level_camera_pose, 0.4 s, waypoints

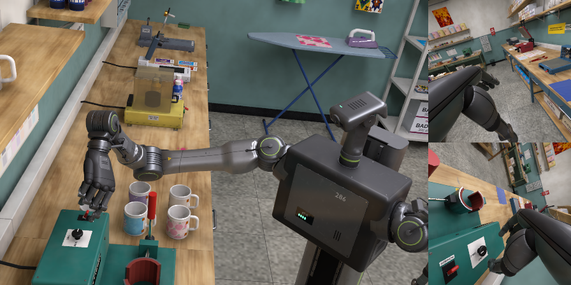R -254 835 1023, -40 88 -26, 56 1 -83, 38, tips 18 17 148, 18 94 149, 7 51 88, -12 48 79, -26 46 71. L 550 722 665, -33 90 -28, -13 25 96, 114, tips 18 13 147, 25 -124 148, 5 -124 149, -15 -125 145, -33 -123 122. Camera 1102, 6 49 87, 99 -12 0
R436709506460588474556501417038t500500500i500500500m500500500r500500500l500500500 L637680416467590472487525596114t500500500i500500500m500500500r500500500l500500500

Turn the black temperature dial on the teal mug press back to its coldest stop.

R434712504470593479553498416031t500505500i500494500r500500501l501501499 L638680416467590472487525596114
